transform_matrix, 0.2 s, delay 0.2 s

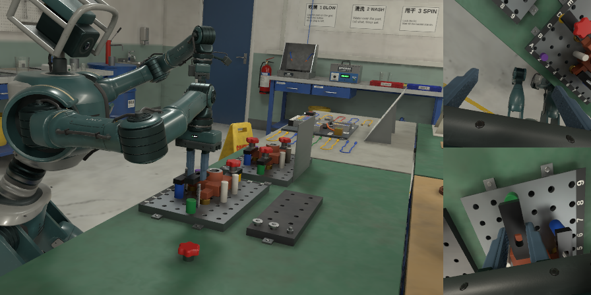R 414 -143 116, 0 0 -100, -88 47 -1, 26. L 425 225 263, 0 0 -100, 0 -100 0, 110. Base. Camera 376 -1268 467, 8 97 -24, 100 -7 7
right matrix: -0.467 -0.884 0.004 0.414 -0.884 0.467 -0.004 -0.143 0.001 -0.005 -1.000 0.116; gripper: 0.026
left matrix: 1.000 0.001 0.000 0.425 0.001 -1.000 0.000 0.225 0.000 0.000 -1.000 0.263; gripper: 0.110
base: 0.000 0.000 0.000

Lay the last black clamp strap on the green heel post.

right matrix: -0.467 -0.884 0.005 0.415 -0.884 0.467 -0.003 -0.144 0.000 -0.006 -1.000 0.112; gripper: 0.000
left matrix: 1.000 0.000 0.000 0.425 0.000 -1.000 -0.001 0.225 0.000 0.001 -1.000 0.263
